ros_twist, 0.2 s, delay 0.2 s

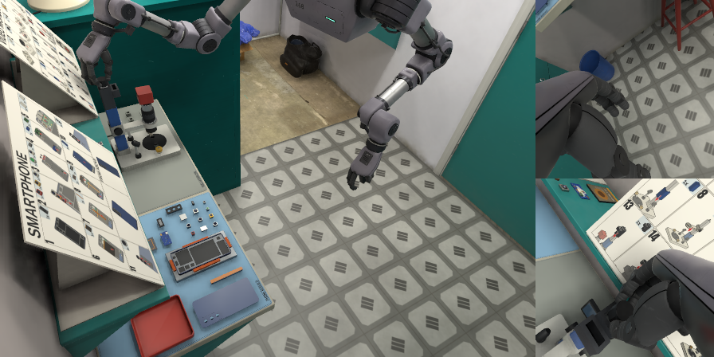R 622 -374 1176, 0 0 -100, 98 19 0, 21, tips 15 29 124, 22 65 126, 5 65 126, -12 42 56, -27 39 52. L 80 304 900, -34 10 -94, -94 7 34, 79, tips 15 0 124, 25 -93 125, 5 -94 126, -11 -40 66, -27 -38 59. Base. Camera 984 699 1857, -50 -47 -73, -72 69 5

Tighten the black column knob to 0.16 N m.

right_twist: {linear: {x: -0.003, y: 0.004, z: 0.000}, angular: {x: 0.02, y: 0.00, z: -1.96}}
right_gripper: {position: 0.006}
right_thumb: {thumb_x: 0.000, thumb_y: 0.000, thumb_z: 0.000}
right_index: {index_x: 0.000, index_y: 0.000, index_z: 0.000}
right_middle: {middle_x: 0.000, middle_y: 0.000, middle_z: 0.000}
right_ring: {ring_x: 0.000, ring_y: 0.000, ring_z: 0.000}
right_little: {little_x: 0.000, little_y: 0.000, little_z: 0.000}
left_twist: {linear: {x: 0.000, y: 0.000, z: 0.000}, angular: {x: 0.00, y: 0.00, z: 0.00}}
left_gripper: {position: 0.079}
left_thumb: {thumb_x: 0.000, thumb_y: 0.000, thumb_z: 0.000}
left_index: {index_x: 0.000, index_y: 0.000, index_z: 0.000}
left_middle: {middle_x: 0.000, middle_y: 0.000, middle_z: 0.000}
left_ring: {ring_x: 0.000, ring_y: 0.000, ring_z: 0.000}
left_little: {little_x: 0.000, little_y: 0.000, little_z: 0.000}
cmd_vel: {linear: {x: 0.000, y: 0.000}, angular: {z: 0.00}}
